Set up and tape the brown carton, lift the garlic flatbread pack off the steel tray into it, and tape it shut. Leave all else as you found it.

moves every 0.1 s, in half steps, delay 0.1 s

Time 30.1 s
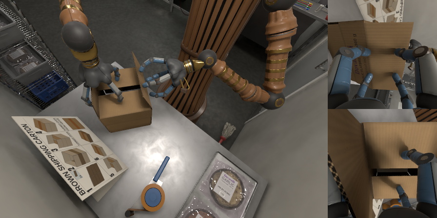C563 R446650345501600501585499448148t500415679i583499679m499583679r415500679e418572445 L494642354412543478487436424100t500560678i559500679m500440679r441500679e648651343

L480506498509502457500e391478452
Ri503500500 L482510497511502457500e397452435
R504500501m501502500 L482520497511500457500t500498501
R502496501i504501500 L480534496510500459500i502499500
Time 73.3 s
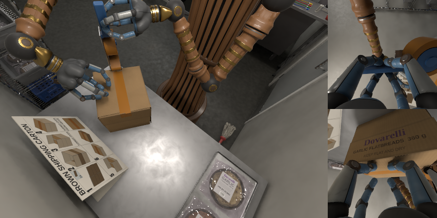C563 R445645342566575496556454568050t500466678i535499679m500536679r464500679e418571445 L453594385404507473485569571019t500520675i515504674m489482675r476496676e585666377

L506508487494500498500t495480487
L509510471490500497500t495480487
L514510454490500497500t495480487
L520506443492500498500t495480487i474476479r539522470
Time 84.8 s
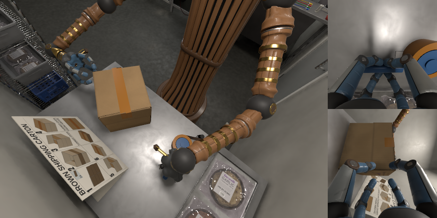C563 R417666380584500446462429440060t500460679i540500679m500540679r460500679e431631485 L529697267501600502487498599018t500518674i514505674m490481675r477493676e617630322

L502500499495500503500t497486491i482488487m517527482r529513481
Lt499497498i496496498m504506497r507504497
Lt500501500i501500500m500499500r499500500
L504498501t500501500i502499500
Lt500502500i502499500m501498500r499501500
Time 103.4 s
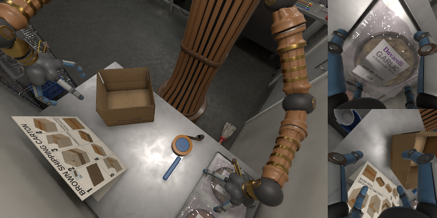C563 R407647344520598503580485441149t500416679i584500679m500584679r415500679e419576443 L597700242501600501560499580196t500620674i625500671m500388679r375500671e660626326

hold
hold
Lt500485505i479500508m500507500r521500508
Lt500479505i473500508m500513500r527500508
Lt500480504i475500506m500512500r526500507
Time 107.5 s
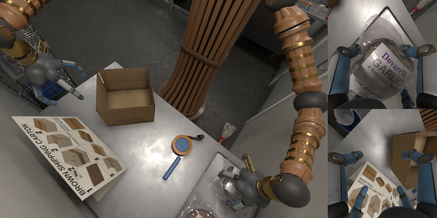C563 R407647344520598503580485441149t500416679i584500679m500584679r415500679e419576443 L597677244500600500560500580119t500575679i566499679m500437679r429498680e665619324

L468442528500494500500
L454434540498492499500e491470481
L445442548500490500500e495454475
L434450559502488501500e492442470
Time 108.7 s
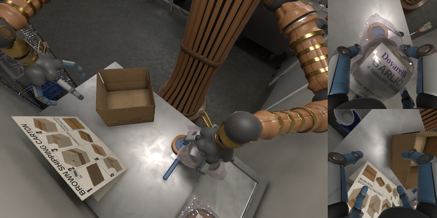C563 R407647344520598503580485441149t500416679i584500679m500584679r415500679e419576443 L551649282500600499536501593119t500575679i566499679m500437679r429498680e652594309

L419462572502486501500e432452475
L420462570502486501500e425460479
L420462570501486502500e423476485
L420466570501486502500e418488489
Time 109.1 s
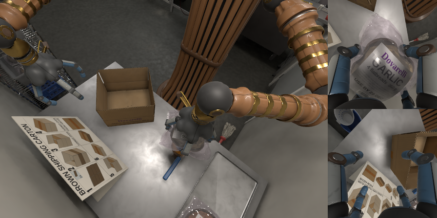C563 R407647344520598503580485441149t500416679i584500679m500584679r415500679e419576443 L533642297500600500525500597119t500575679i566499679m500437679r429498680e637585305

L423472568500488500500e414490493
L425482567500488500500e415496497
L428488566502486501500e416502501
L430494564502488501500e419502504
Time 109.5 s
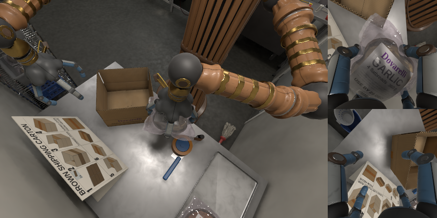C563 R407647344520598503580485441149t500416679i584500679m500584679r415500679e419576444 L516638312501600500515500599119t500575679i566499679m500437679r429498680e618584304

L430498564499488502500e418502508
L431500562499486502500e417504512
L431500562499488502500e418502515
L431502562499488502500e421504518
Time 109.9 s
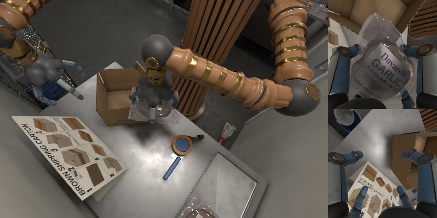C563 R406647344520598503580485441149t500416679i584500679m500584679r415500679e419576444 L499638326501600500505500600119t500575679i566499679m500437679r429498680e600584306

L431502560501488502500e420502522
L433500561501488502500e419502525
L435500562499488502500e422504528
L433500561499488502500e421502532
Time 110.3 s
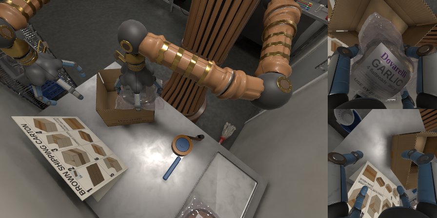C563 R406647344520598503580485441149t500416679i584500679m500584679r415500679e419576444 L483640339501600500495500600119t500575679i566499679m500437679r429499680e583584312

L433500561499486502500e420498536
L433500561499486502500e423500539
L436500558499488502500e427496540
L464498537
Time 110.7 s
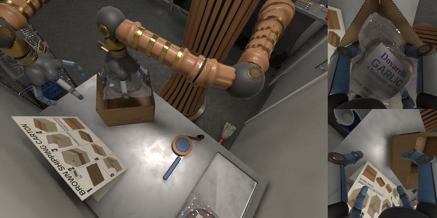C563 R406647344520598503580485441149t500416679i584500679m500584679r415500679e419576444 L467641352501600500484500599119t500575679i566499679m500437679r429499680e565583320

L492496512
L507494498501500502500
hold
L504496499
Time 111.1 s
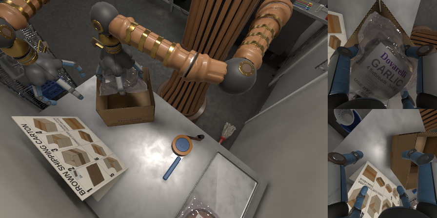C563 R407647344520598503580485441149t500416679i584500679m500584679r415500679e419576443 L466640354500600500483500599118t500575679i566498679m500437679r429499680e564583321

Lt500489500
hold
hold
hold
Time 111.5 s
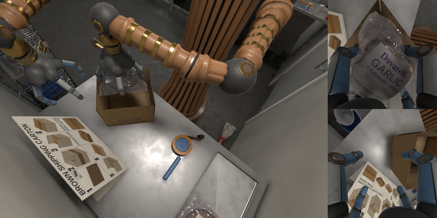C563 R406647344520598503580485441149t500416679i584500679m500584679r415500679e419576444 L466641354500600500483500599119t500575679i566498679m500437679r429499680e564583321

hold
hold
hold
hold
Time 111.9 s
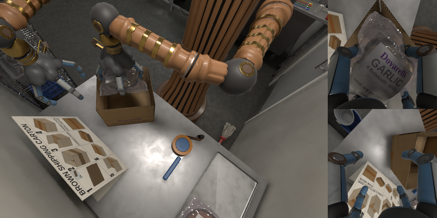C563 R406647344520598503580485441149t500416679i584500679m500584679r415500679e419576444 L466641354500600500483500599119t500575679i566498679m500437679r429499680e564583321

hold
hold
hold
hold
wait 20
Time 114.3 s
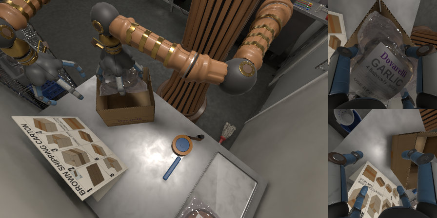C563 R406647344520598503580485441149t500416679i584500679m500584679r415500679e419576444 L466641354500600500483500599119t500575679i566498679m500437679r430499680e564583321

hold
hold
hold
hold
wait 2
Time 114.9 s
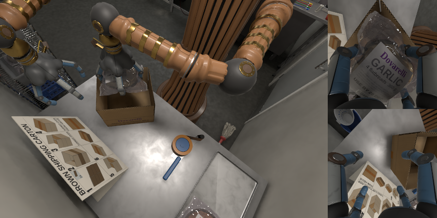C563 R406647344520598503580485441149t500416679i584500679m500584679r415500679e419576444 L466641354500600500483500599119t500575679i566498679m500437679r430499680e564583321

hold
hold
hold
hold
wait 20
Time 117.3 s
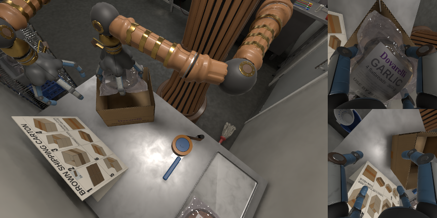C563 R406647344520598503580485441149t500416679i584500679m500584679r415500679e419576444 L466641354500600500483500599119t500575679i566498679m500437679r431499680e564583321

hold
hold
hold
hold
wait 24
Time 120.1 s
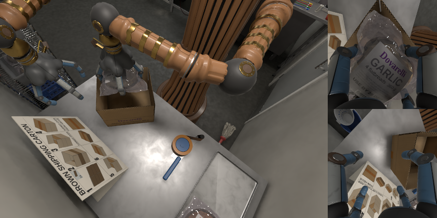C563 R406647344520598503580485441149t500416679i584500679m500584679r415500679e419576444 L466641354500600500483500599119t500575679i566498679m500437679r431499680e564583321

hold
hold
hold
hold
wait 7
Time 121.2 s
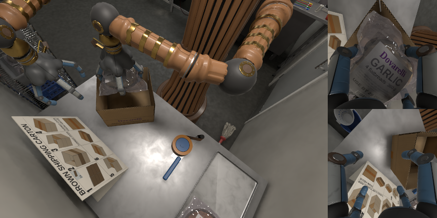C563 R406647344520598503580485441149t500416679i584500679m500584679r415500679e419576444 L466641354500600500483500599118t500575679i566498679m500437679r431499680e564583321

L508518502
L511544504
L510560503
L506562500e503532505
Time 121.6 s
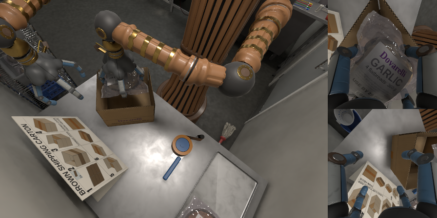C563 R406647344520598503580485441149t500416679i584500679m500584679r415500679e419576444 L467649354500600500483500599118t500575679i566498679m500437679r431499679e566589321

L504566501e502532507
L504568501e501536509
L506570502e501536509
L504568501e501538511
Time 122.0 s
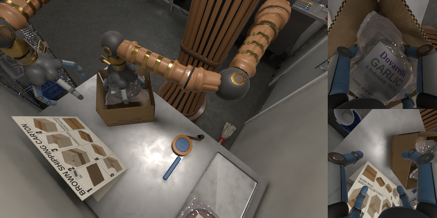C563 R406647344520598503580485441149t500416679i584500679m500584679r415500679e419576444 L467666354501600500483500599118t500575679i566498679m500437679r431499680e567596323

L504570499e500538513
L502570499e498536514
L502570501e498536514
L502566501e498532514
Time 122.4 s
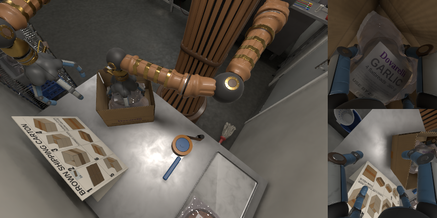C563 R406647344520598503580485441149t500416679i584500679m500584679r415500679e419576444 L467683354501600500483500599118t500575679i566498679m500437679r431499679e567604325

L504554501
L504540501
L503534503
L504526501
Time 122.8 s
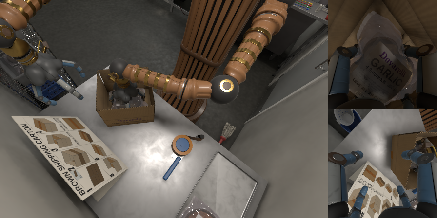C563 R406647344520598503580485441149t500416679i584500679m500584679r415500679e419576444 L467694354501600500484500599118t500575679i566498679m500437679r431499679e567610328

L504514501
hold
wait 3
L504494499
hold
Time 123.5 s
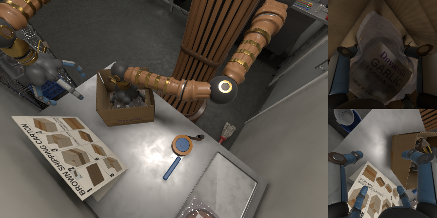C563 R406647344520598503580485441149t500416679i584500679m500584679r415500679e419576443 L467696354500600500483500599118t500575679i566498679m500437679r431499679e568611328

L504494499
hold
hold
hold
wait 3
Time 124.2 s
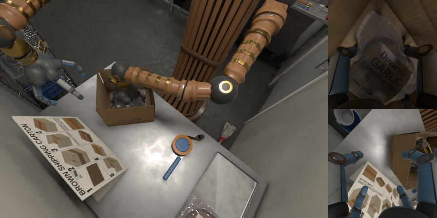C563 R406647344520598503580485441149t500416679i584500679m500584679r415500679e419576444 L467696354500600500483500599118t500575679i566498679m500437679r431499679e568611328

L504498501t500513499i515502499m500484500r484501499
Lt500515500i517502500m500483501r483501500
Lt500512500i517502499m500483500r483501499
Lt500505501i511502499m500487499r490500499
Lt500504501i508502500m500490500r493500500
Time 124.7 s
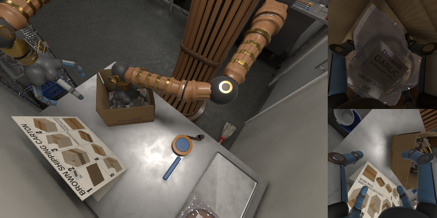C563 R406647344520598503580485441149t500416679i584500679m500584679r415500679e419576443 L467696354500600500483500599162t500596678i590499678m501415679r408500678e568611328

Lt500504501i505501501m499493500r496500501
Lt500504501i503501501m499496501r497500501
Li503501501m499496501r497500501
Lt500498501i503501501m500496501r497500501
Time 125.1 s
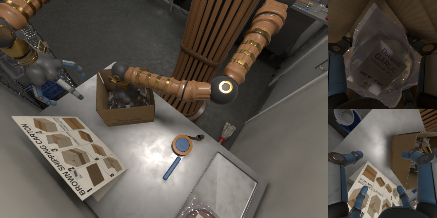C563 R406647344520598503580485441149t500416679i584500679m500584679r415500679e419576444 L467696354500600500483500599184t500606679i601499677m500403679r397500677e568611328

Lt500496500i504500500m500496500r497500500
Li504500500r496500500
Li504500500r496500500
Li504500500r496500500
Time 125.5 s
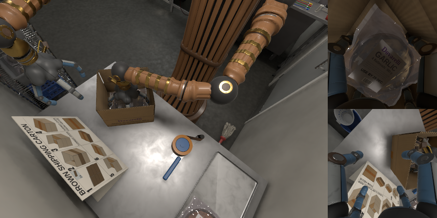C563 R406647344520598503580485441149t500416679i584500679m500584679r415500679e419576443 L467696354500600500483500599186t500604679i609500677m500398679r390500677e568611328

Li504500499r496500499
Li505500499r496500499
hold
Lm500502501
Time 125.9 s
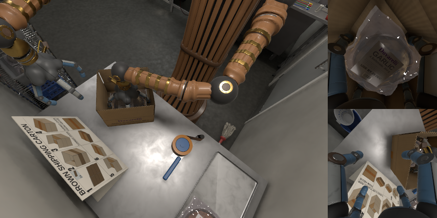C563 R406647344520598503580485441149t500416679i584500679m500584679r415500679e419576443 L467696354500600501483499599187t500603678i615500676m500397678r385500676e568611328

hold
Lm500501501
hold
L502488501t500497501
L503468503t500495500m500502500e493480496
L503450503
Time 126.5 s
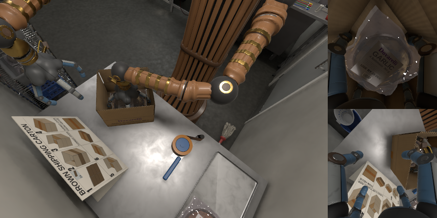C563 R406647344520598503580485441149t500416679i584500679m500584679r415500679e419576443 L467694354500600501483499599187t500602679i616500676m500395679r384500676e568609327

L504444501t500499500
L504438501t500503500
L502430501e490466491
L502426501t500502500e490460491
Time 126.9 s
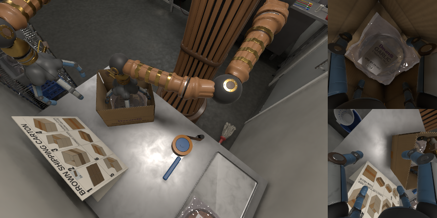C563 R406647344520598503580485441149t500416679i584500679m500584679r415500679e419576443 L467681354500600500484500599183t500600679i616500676m500398679r384500676e568603324

L504424501t500502500e490462493
L504440501t500499500
L504472501t500497499
Lt500498499
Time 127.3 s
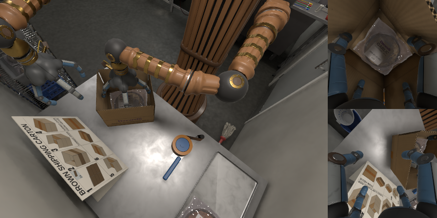C563 R406647344520598503580485441149t500416679i584500679m500584679r415500679e419576443 L467667354500600500483500599184t500601679i616500676m500398679r384500676e567597322

Lt500501500
hold
Lt500503501
L502494501t500501500i491500503r509500503
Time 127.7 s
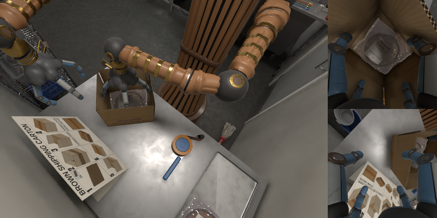C563 R406647344520598503580485441149t500416679i584500679m500584679r415500679e419576443 L467667354500600500483500599184t500601679i616500676m500398679r384500676e567597323

L502466499i489500503r512500503
L501436498i490500502
L498424499i493500501r507500501e489460496
L499424502t500500501i495500502m500505501r505500502e486458498
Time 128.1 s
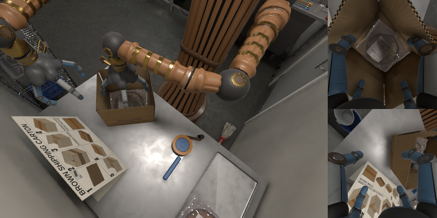C563 R406647344520598503580485441149t500416679i584500679m500584679r415500679e419576444 L467658354500600500483500599184t500602679i605500679m500398679r395500679e566592321

L510430503500504500500t500492503i484500504m500517503r516500504e495462494
L524438505500512500500t500500501i497500501m500503501r503500501e505470491
L560444510500526500500t500493501i487500502m500511502r512500502
L596452515499540502500t500505498i507500497m500490498r493500497
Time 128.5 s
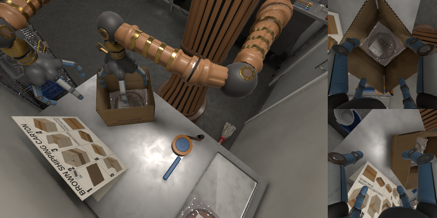C563 R406647344521598503580485441149t500416679i584500679m500584679r415500679e419576443 L470643355500600500491500600172t500598681i596500681m500407681r405500681e570585318

L614472518498544508500
L619492520496540513500e605514459
L621504522495538517500e618520463
L619510522495536517500e621528472
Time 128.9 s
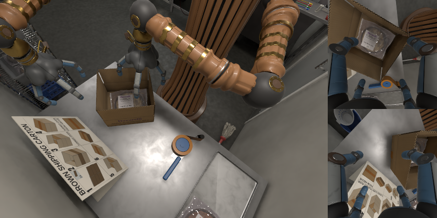C563 R407647344520598503580485441149t500416679i584500679m500584679r415500679e419576443 L495639358490599497522505597184t500602679i601500679m500399679r399500679e594587308

L617522521495538511500e617530481
L612530518494538506500e607528491
L598530515493534502500e596522494
L579524514496528501500e578514499
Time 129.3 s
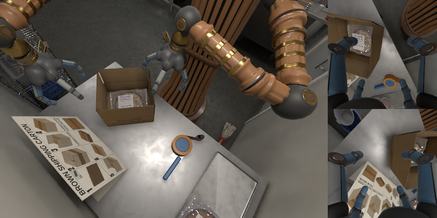C563 R407647344520598503580485441149t500416679i584500679m500584679r415500679e419576443 L519643362480598496548514587185t500603679i601500679m500398679r399500679e619592306

L548514508498516499500
hold
hold
hold
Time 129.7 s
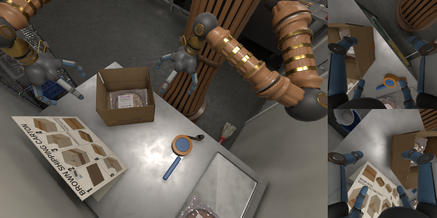C563 R407647344520598503580485441149t500416679i584500679m500584679r415500679e419576443 L527646364479598496557515581185t500603679i601500679m500398679r399500679e625593306

hold
hold
hold
L504500501
